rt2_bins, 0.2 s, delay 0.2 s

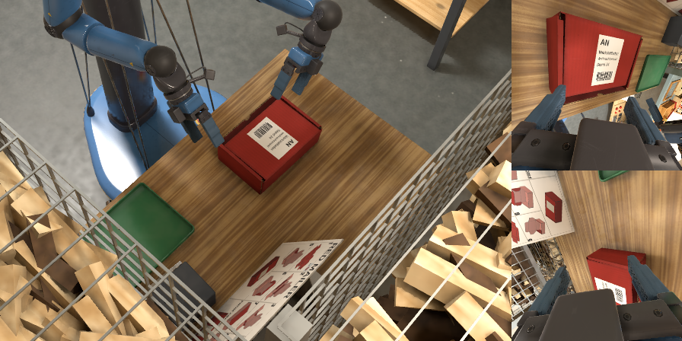R 451 -190 958, 67 -2 -74, -74 2 -67, 94. L 495 64 942, 2 -59 -81, -5 -81 59, 94. Base. Camera 1129 -846 2503, -30 38 -87, 74 67 4

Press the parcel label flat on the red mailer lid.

1 128 128 128 128 128 128 1 128 128 128 128 128 128 1 128 128 128
